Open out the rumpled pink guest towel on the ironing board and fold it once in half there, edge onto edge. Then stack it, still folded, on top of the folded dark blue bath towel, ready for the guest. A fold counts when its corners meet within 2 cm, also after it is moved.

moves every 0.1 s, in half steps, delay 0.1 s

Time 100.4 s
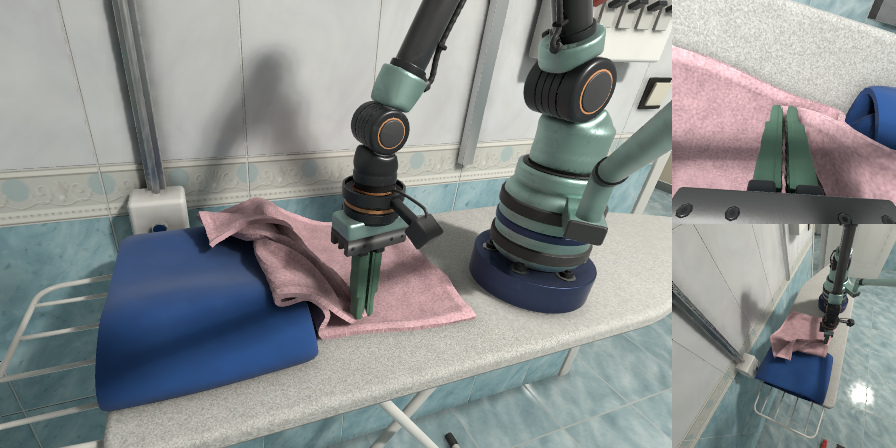C528 R512588351500600500413500452003

R500506500
R500502500
hold
hold
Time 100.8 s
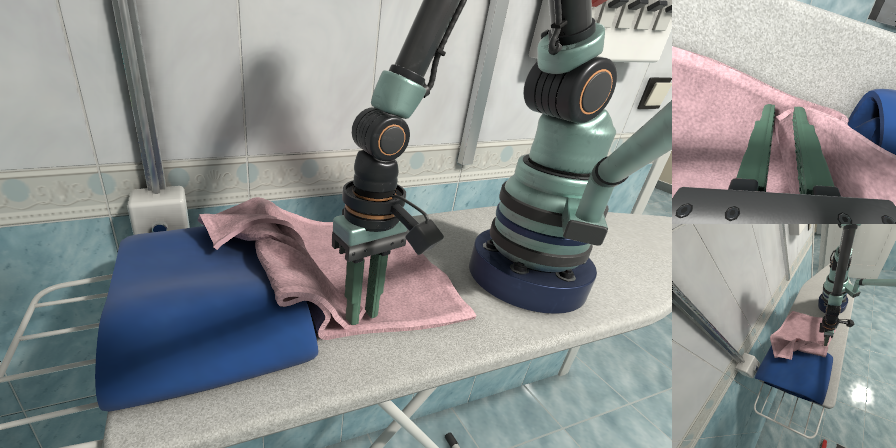C528 R513589351500600500413500451019

hold
R500476500
R499450501500500500506
R490424504500498500500
R479408513500492500511
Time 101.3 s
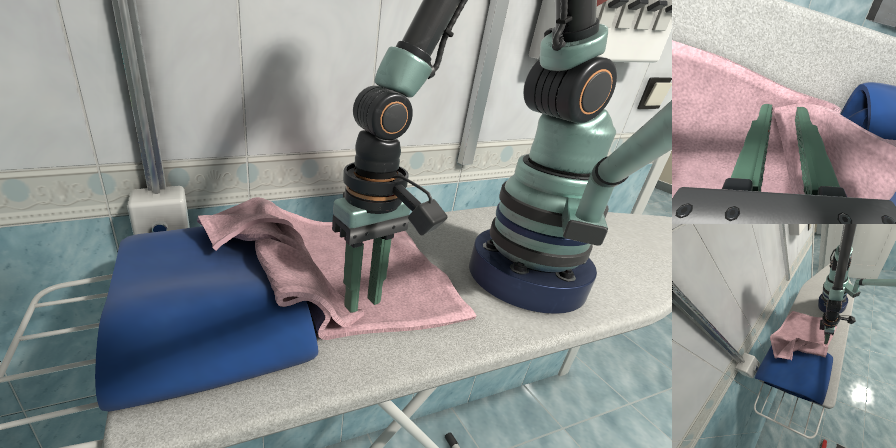C528 R512579351500600500413500450025

R460402523500484500500
R444404531501478499500
R434430536501474499500
R427456537500472500500
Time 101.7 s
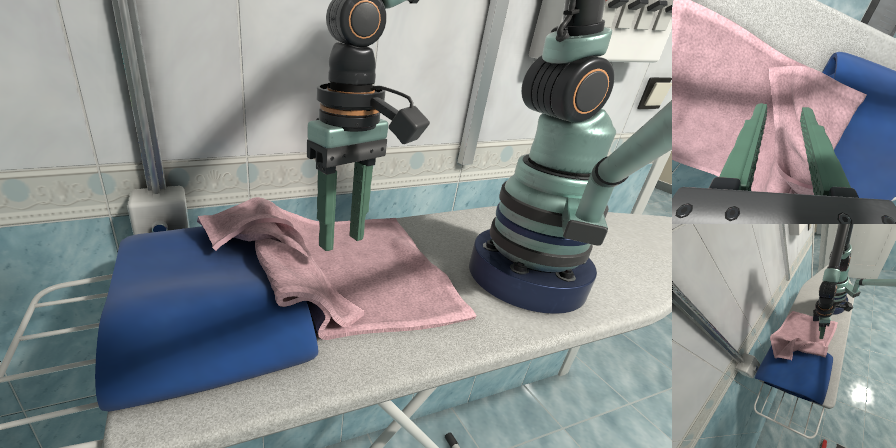C528 R501560357500600500422500438035

R419476536500470500500
R411484536500468500500
R401490537500464500500
R394492538499462501500
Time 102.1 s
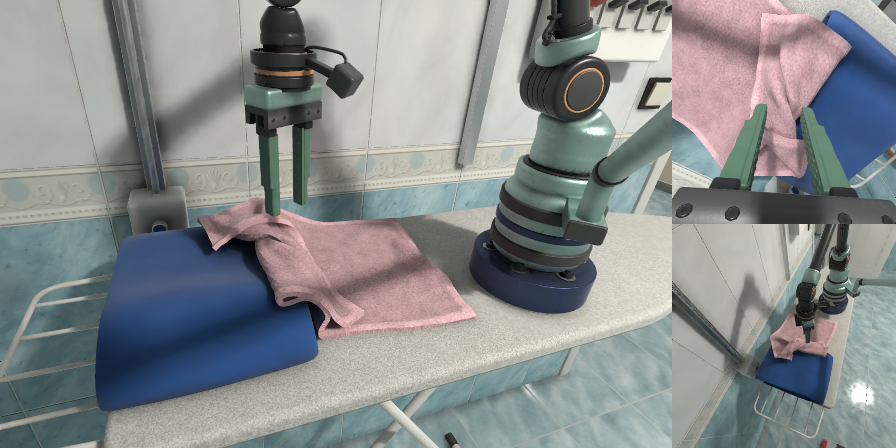C528 R481556365501600500439501421035

R401496534499466501500
R421498526500472503500
R455500514500484503500
hold
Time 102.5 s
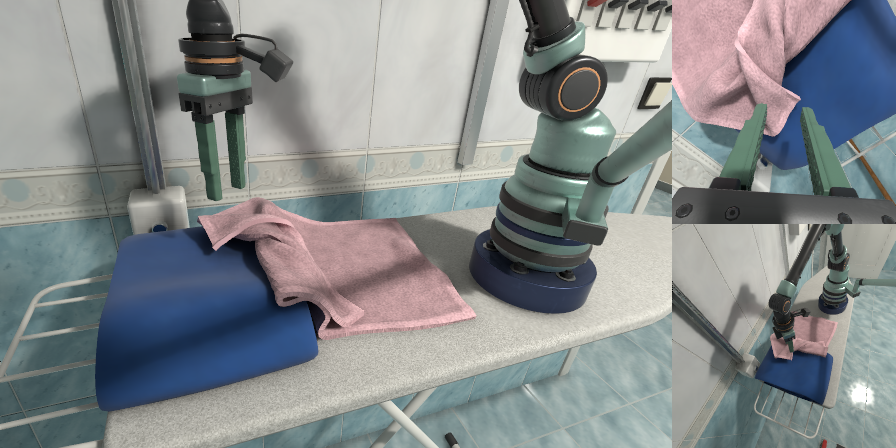C528 R465555371500600500456500410035

hold
hold
R500500500500500500500
R500500500500496500500
R500508497500478500500
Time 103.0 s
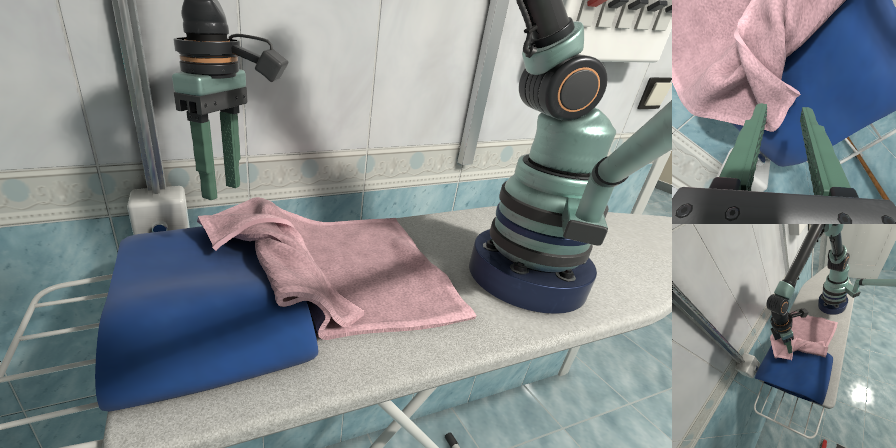C528 R465555371500600500457500410035

R501516496500456500497
R503522494500438500500
R501524493500428500497
R503526492500424500500
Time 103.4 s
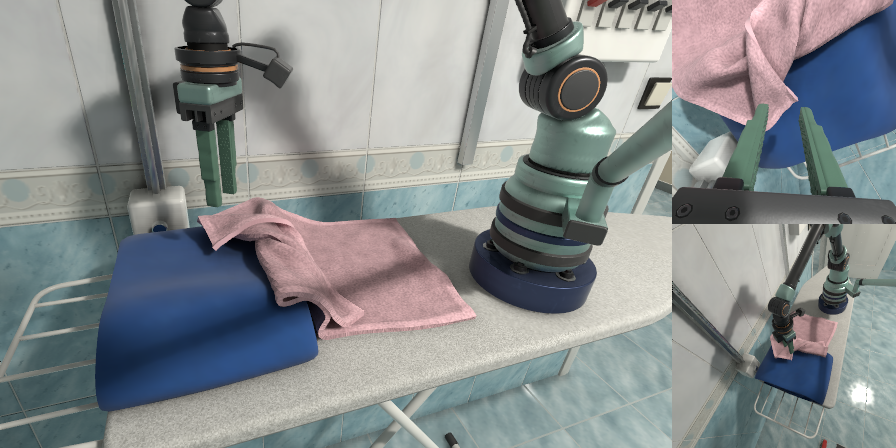C528 R465559370500600500491500400031

R501526493500428500500
R503522494500438500500
R501516496500452500500
R500508497500472500500
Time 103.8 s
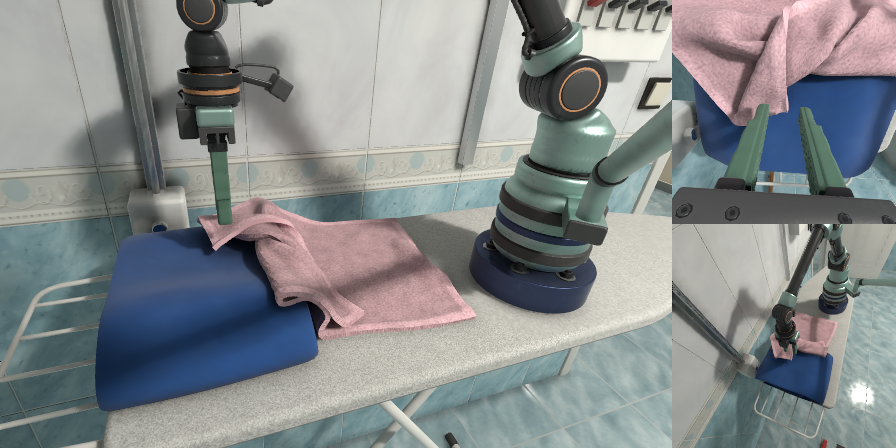C528 R466564369500600500540500408031

hold
hold
R501520507500506500500
R500536514500510500500
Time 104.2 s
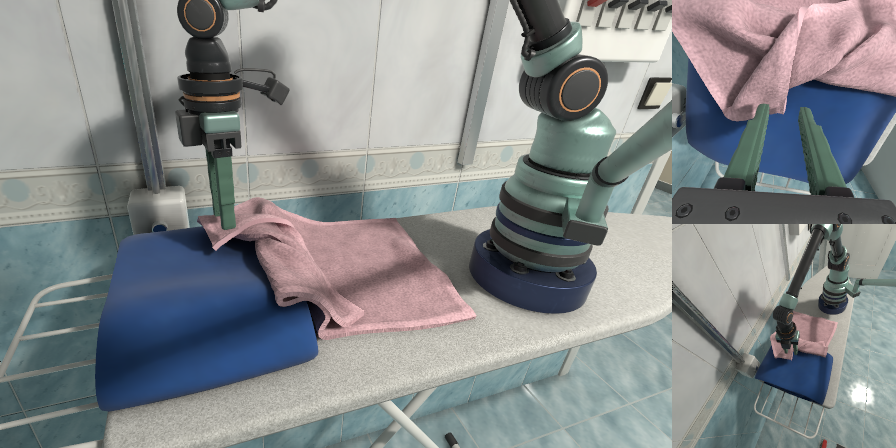C528 R466564368500600500547500412031

R499538510500508500500
R499528504
hold
R500504500
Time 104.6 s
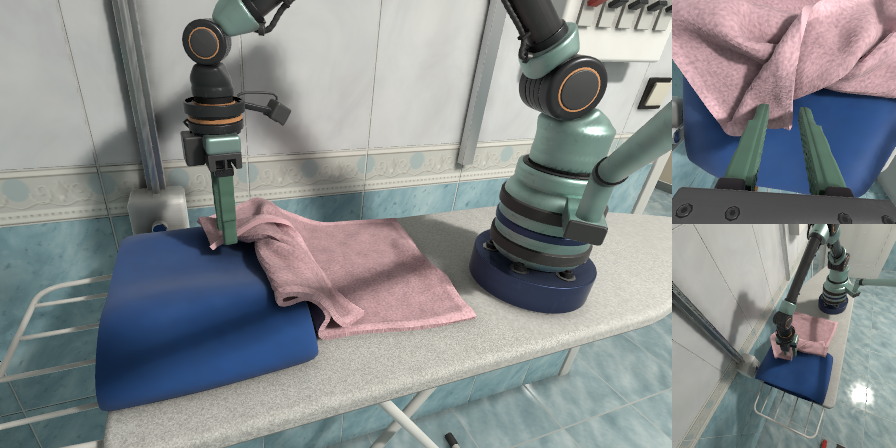C528 R465572370500600500543500410031

hold
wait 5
R500502500500500500484
hold
R501502501
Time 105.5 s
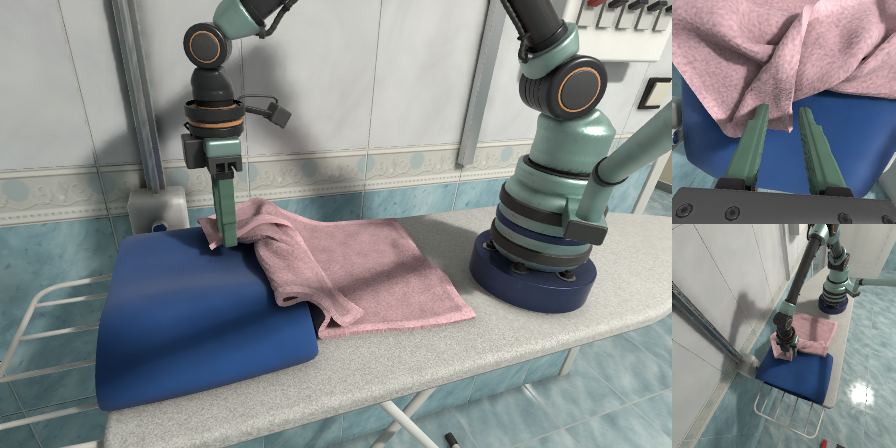C528 R465572370500600500543500410016

hold
R500502500500500500493
R500502500500500500493
R500502500500500500495
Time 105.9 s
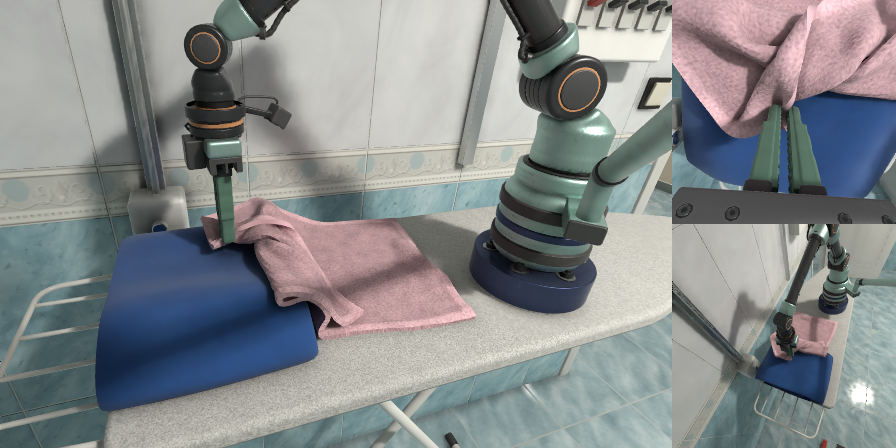C528 R465572370500600500543500410006

hold
hold
hold
R500502500
hold
hold
R500502500
hold
hold
R500502500
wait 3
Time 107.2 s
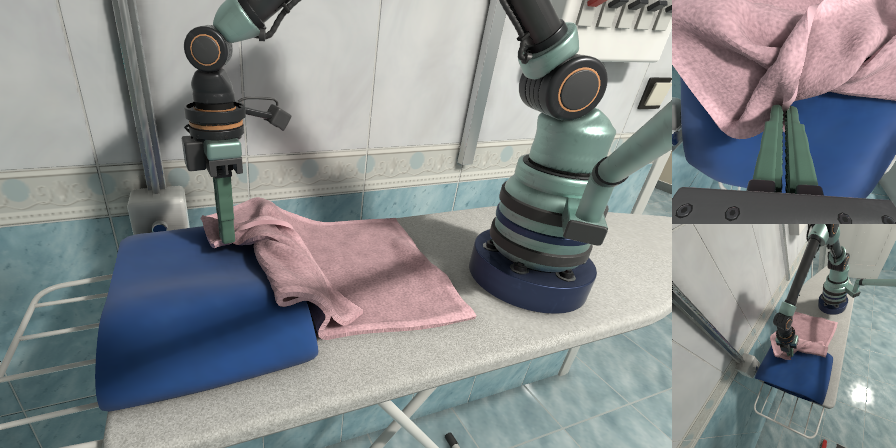C528 R465573370500600500543500410003

R501488501500506500500
R504472504500514500500
R509462508500522500500
R510460513500528500500
R511460520501536499500
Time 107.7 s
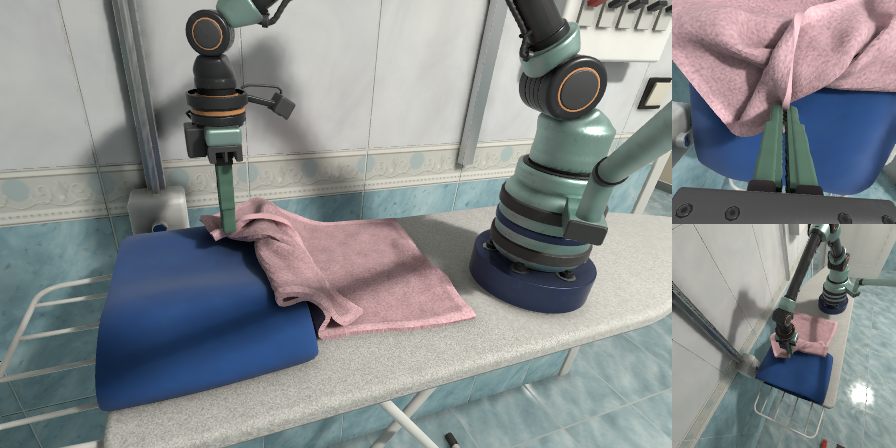C528 R467567372499600500532500405003

R514464525501540499500
R516472527500540500500
R514482523500534500500
R509490514500520500500
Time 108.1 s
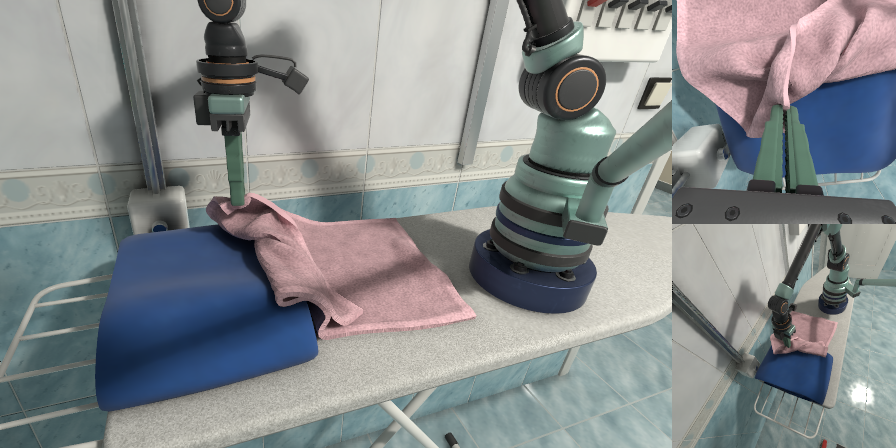C528 R469560376500600500507500400003

hold
hold
hold
R510494518500522500500
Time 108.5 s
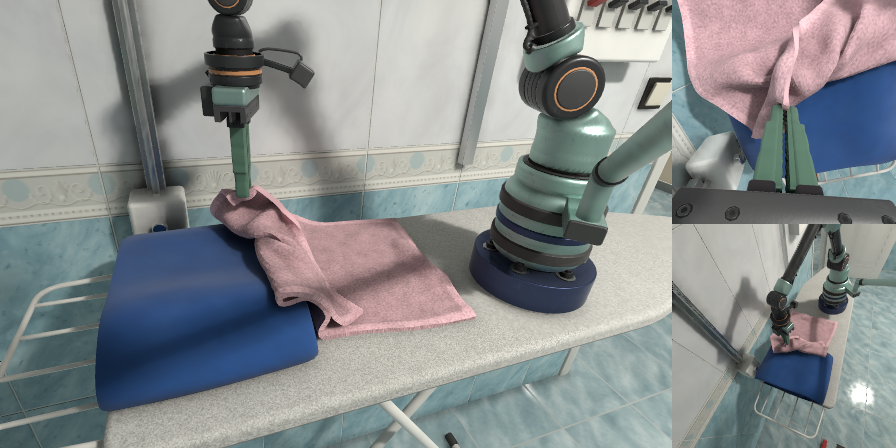C528 R470559378500600500498500400003

R523486540500542500500
R533484555500556500500
R538488561501562499500
R543496559500560497500
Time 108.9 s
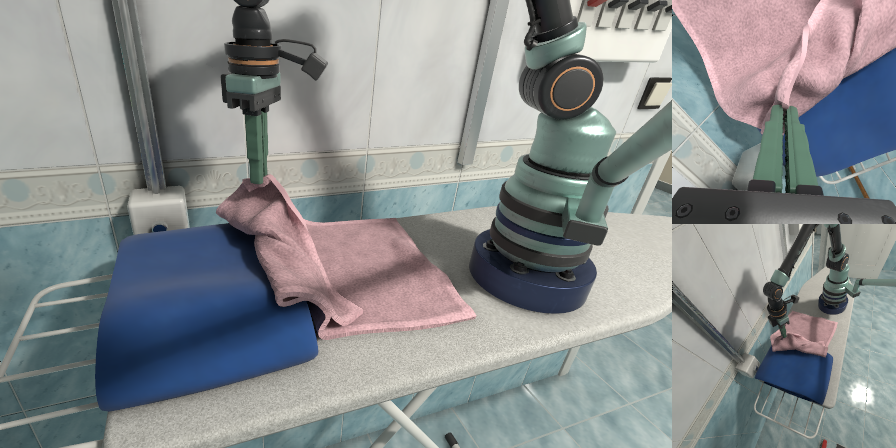C528 R477556389500600500461500408003

R545502556500558500500
R550510552500556500500
R554520551500552500500
R555526547500544500500
